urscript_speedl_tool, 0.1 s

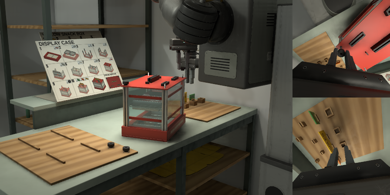R 226 308 1757, 0 100 0, 62 0 -78, 20. L 159 195 1480, 0 100 0, -99 0 -17, 24. Base. Camera 454, 0 22 98, 100 0 0

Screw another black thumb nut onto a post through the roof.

speedl(in_tool([0.000, 0.000, 0.000, 0.00, 0.00, 0.00]), a=5) # right
rq_move(208) # right
speedl(in_tool([-0.005, -0.007, 0.003, 0.00, 0.00, 0.00]), a=5) # left
rq_move(211) # left
set_base([0.000, 0.000, 0.00])
